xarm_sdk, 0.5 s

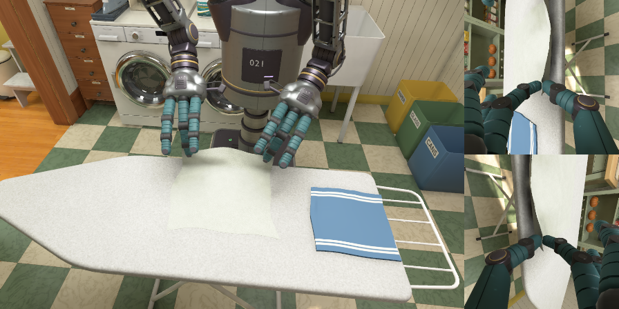R 593 -203 936, 71 14 -70, 70 0 71, 0, tips 0 -14 232, 37 125 232, 0 12 235, -37 124 232. L 593 38 936, 64 -44 -63, -71 0 -71, 0, tips 0 16 232, 37 -124 232, 0 -11 235, -37 -124 232. Camera 1220 -24 1534, -71 -6 -70, -9 100 1
right.set_servo_cartesian([592.6, -203.3, 935.7, 134.3, -5.6, 95.6])
right.set_gripper_position(0)
right.move_thumb(0.0, -13.7, 232.4)
right.move_index(36.8, 124.8, 231.9)
right.move_middle(0.0, 12.4, 234.9)
right.move_ring(-36.8, 124.0, 232.0)
left.set_servo_cartesian([592.7, 38.5, 935.6, -131.9, -18.2, -108.8])
left.set_gripper_position(0)
left.move_thumb(0.0, 15.6, 232.4)
left.move_index(36.8, -123.9, 232.0)
left.move_middle(0.0, -10.8, 235.1)
left.move_ring(-36.8, -124.1, 232.1)

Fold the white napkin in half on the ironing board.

right.set_servo_cartesian([632.8, -202.4, 969.2, 139.9, -6.1, 99.7])
right.move_thumb(0.0, 15.6, 217.5)
right.move_index(36.9, 124.6, 231.9)
right.move_middle(0.0, -29.5, 211.1)
right.move_ring(-36.9, 124.7, 231.9)
left.set_servo_cartesian([615.2, 36.7, 969.4, -139.1, -19.9, -102.2])
left.move_thumb(0.0, -13.6, 218.3)
left.move_index(36.9, -124.8, 231.8)
left.move_middle(0.0, 31.3, 210.9)
left.move_ring(-36.9, -124.0, 232.2)
